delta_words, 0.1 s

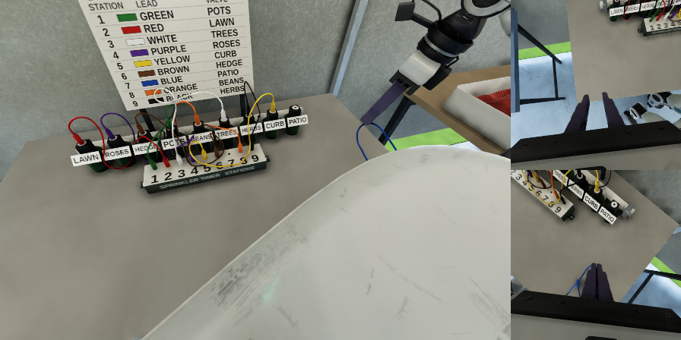R 276 305 424, -22 96 19, 67 1 74, 1. L -512 225 -51, -9 94 33, 96 0 27, 32. Base. Head -41 50. Camera 495, 0 76 64, 100 0 0

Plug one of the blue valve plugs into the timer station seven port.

R right 11 down 39 away 38 tipnear 1 tipright 2 close 1 L right 0 B500500500 E501500
